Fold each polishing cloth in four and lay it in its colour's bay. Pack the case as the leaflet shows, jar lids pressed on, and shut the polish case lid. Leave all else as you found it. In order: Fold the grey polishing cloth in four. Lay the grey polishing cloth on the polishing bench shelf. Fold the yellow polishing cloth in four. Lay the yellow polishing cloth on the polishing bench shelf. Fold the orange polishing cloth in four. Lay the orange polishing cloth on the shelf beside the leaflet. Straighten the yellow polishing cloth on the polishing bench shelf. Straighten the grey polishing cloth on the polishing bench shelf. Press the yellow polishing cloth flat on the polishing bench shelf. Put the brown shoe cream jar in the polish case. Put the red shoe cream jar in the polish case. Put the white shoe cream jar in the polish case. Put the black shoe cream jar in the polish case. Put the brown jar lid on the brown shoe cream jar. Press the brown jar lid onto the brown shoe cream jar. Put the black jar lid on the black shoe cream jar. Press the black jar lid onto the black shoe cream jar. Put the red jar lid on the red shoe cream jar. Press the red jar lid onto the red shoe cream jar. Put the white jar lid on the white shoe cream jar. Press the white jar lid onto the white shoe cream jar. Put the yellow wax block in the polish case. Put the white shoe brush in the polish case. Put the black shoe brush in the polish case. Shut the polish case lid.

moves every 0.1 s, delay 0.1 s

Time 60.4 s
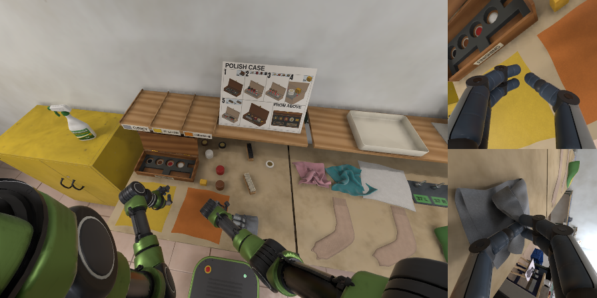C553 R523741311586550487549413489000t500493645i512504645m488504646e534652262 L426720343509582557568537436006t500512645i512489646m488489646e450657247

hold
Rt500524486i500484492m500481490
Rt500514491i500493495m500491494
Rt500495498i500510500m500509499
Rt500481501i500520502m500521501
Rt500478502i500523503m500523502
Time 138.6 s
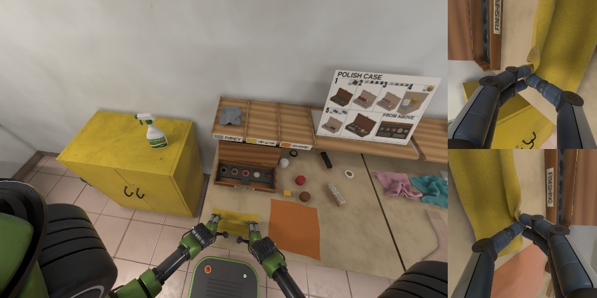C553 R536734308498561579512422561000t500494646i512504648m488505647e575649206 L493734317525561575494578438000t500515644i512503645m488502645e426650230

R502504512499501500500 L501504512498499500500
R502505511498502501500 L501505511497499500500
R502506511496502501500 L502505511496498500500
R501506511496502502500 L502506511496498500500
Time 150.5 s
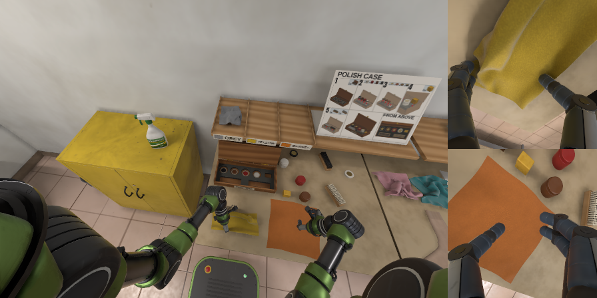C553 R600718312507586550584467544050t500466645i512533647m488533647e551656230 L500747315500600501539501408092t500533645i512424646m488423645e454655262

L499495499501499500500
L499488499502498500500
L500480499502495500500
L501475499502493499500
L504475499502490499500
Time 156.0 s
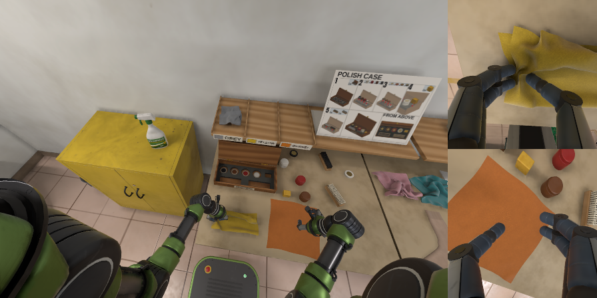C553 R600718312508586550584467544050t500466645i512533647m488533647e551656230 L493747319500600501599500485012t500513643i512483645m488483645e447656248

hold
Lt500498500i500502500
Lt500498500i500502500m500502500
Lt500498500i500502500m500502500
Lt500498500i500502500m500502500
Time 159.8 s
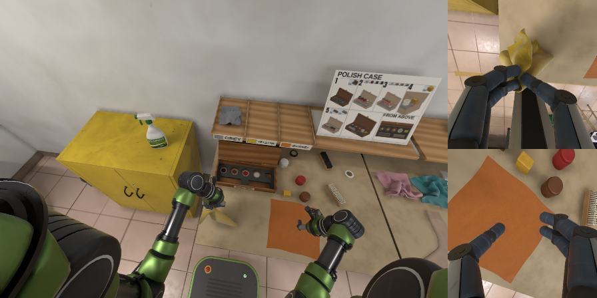C553 R600718312507586550584467544050t500466645i512533647m488533647e551656230 L490696320500600501599500485000t500506643i512489645m488490645e445655242

L493474501
L494480500
L496488500
hold
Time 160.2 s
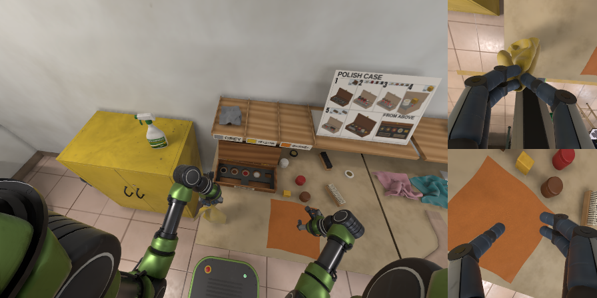C553 R600718312507586550584467544050t500466645i512533647m488533647e551656230 L488688321500600501599500485000t500506643i512489645m488490645e446656244

hold
hold
hold
hold
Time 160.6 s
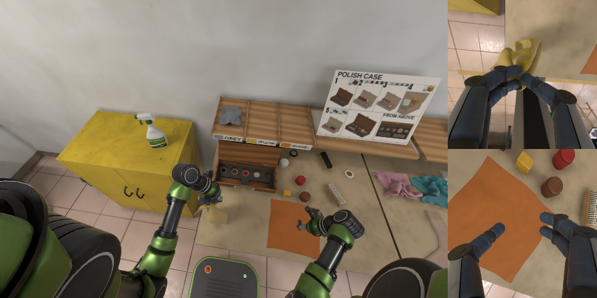C553 R600718312508586550584467544050t500466645i512533647m488533647e551656230 L487686321500600501599500485000t500506643i512489645m488490645e446656244

hold
hold
hold
hold
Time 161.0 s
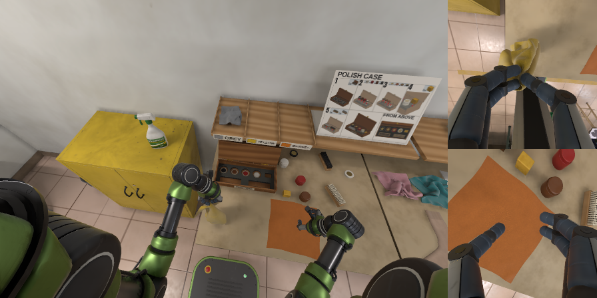C553 R600718312508586550584467544050t500466645i512533647m488533647e551656230 L487686321500600500599500485000t500506643i512489645m488490645e446656244

hold
hold
hold
hold
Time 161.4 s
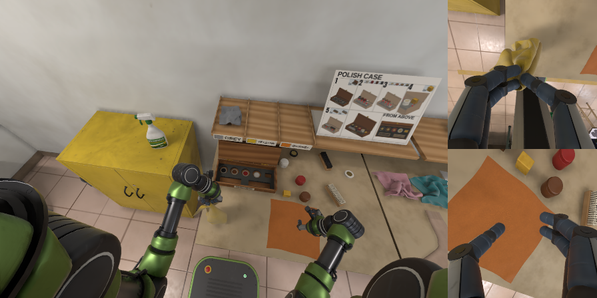C553 R600718312507586550584467544050t500466645i512533647m488533647e551656230 L487686321500600500599500485000t500506643i512489645m488490645e446656244

hold
hold
hold
R494497501501501501500t500495500i500505500m500505499 L501498501502503501500
R489494503503502502500t500492500i500508500m500508499 L503496503505506501500
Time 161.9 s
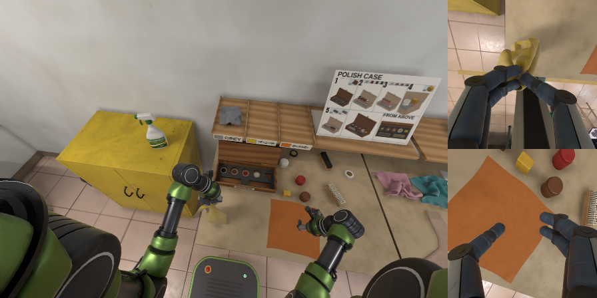C553 R600718312507586550584467544050t500466645i512533647m488533647e551656230 L487686321500600500599500485000t500506643i512489645m488490645e446656244

R482491506504503503500m500507500 L505493505508510502500
R477488508506504504500t500496500 L507492507510513502500
R474487510506504504500 L507492508511515502500
R473486511507505504500m500501500 L507492508512516502500
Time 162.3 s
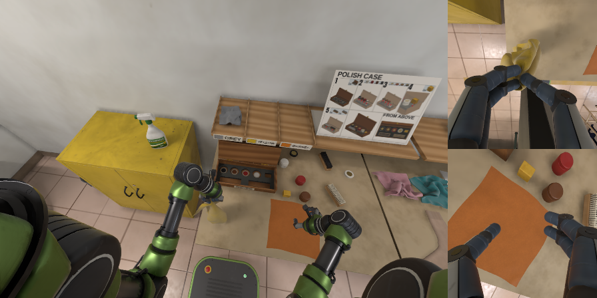C553 R595715314507585553586468540065t500458645i512540647m488540647e549655228 L489684323499600508597503476000t500506643i512489645m488490645e446656245

R472486511507504505500 L507492508512516502500
R472486510507504505500 L508491508512516502500
R472485510507504505500 L508491509512516502500
R471486509507505505500 L508491509512516502500
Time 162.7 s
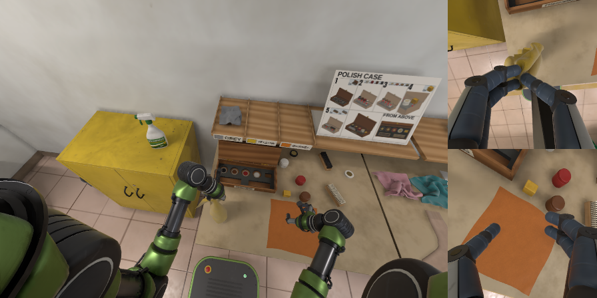C553 R587711318506581558589470534065t500458645i512541647m488541647e547654223 L491682326499598521591510460000t500506643i512489645m488490645e446656246

R472485510508505505500 L508491509512516502500
R471485510508504505500 L507491509513516502500
R473484510508504505500 L507491509513516503500
R473484510507503505500 L507491509513516503500
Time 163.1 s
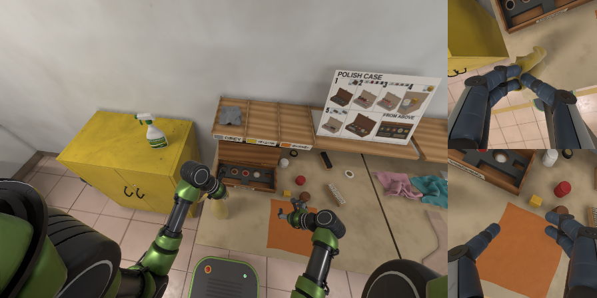C553 R579707321505577563592472527066t500458645i512541647m488541647e546653218 L494679329501595532584517448000t500506643i512489645m488490645e446656247

R474483509507503505500 L507491509512515503500
R474483508508502505500 L507491510512515504500
R473483507508501506500 L507491511512514505500
R473482506509501506500 L507490511513514507500
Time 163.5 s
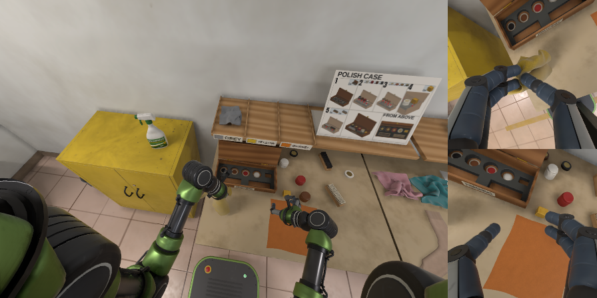C553 R569701325503572570595475521066t500458645i512541647m488541647e546652213 L497676333505588546571529436000t500506643i512490645m488490645e446656248

R473482505509500507500 L506489512513513508500
R473481504509499507500 L506488512513512509500
R474481503509498507500 L506487513513512510500
R474481502509498507500 L506487513513512510500
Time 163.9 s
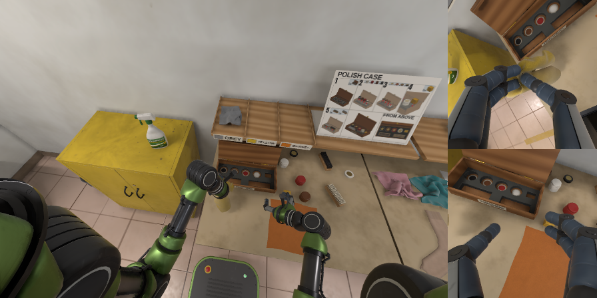C553 R560695328499565576596480518066t500458645i512541647m488541647e547651208 L499673338506582558558544432000t500506643i512490645m488490645e447656250

R474481502510498507500 L506487514513512510500
R473481503510497507500 L506488514513511510500t500497499
R473481503510497507500 L505488513513511510500
R474481503509497507500 L506488513513511511500
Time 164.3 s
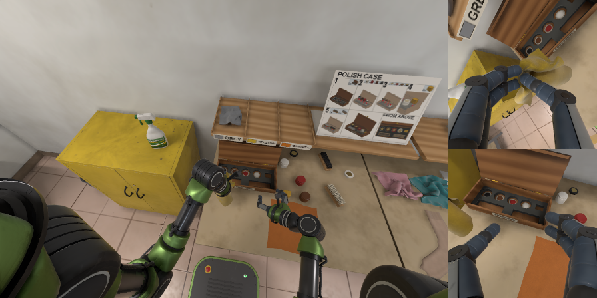C553 R551689329492557582597486519066t500458645i512541647m488541647e548649204 L501669343505573568543560432000t500505643i512490645m488491645e448656252

R475481503509498507500 L506487513513512511500
R475481502509498508500 L506487514513512510500
R474481502510498508500 L505487515513512510500
R473481502510497507500 L505487515513511510500
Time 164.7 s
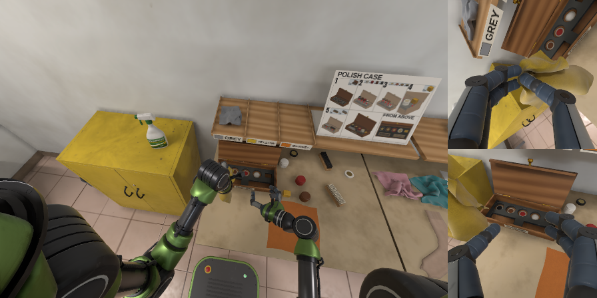C553 R543683330486547587598491520066t500458645i512541647m488541647e551648201 L503664348507563577527573438000t500505643i512490645m488491645e449656254

R472481502510497507500 L505487514513511511500
R473482502509498507500 L505488513513511510500
R478485502508498506500 L504490511511510509500
R484488501506498505500 L503492508508507506500
